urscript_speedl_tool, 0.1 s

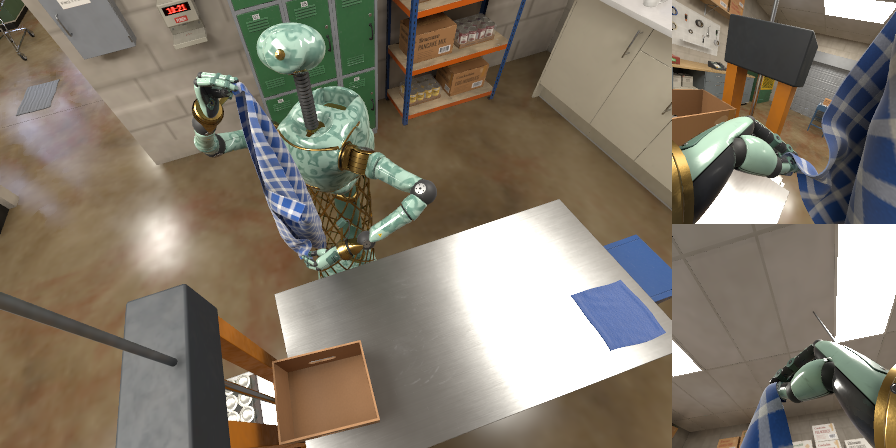R -237 341 564, 93 -23 -30, -30 -92 -25, 0, tips 11 33 105, 18 41 105, 4 37 105. L -193 883 469, -81 43 40, 46 4 89, 0, tips 13 -33 106, 19 -43 106, 3 -38 105. Camera 1122, -9 83 55, 99 11 0

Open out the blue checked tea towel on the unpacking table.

speedl(in_tool([-0.047, 0.013, -0.041, 0.07, -0.37, -0.05]), a=5) # right
rq_move(255) # right
set_thumb([0.000, 0.000, 0.000]) # right
set_index([0.000, 0.000, 0.000]) # right
set_middle([0.000, 0.000, 0.000]) # right
speedl(in_tool([0.075, -0.071, -0.117, 0.38, -0.49, -0.05]), a=5) # left
rq_move(255) # left
set_thumb([0.000, 0.000, 0.000]) # left
set_index([0.000, 0.000, 0.000]) # left
set_middle([0.000, 0.000, 0.000]) # left
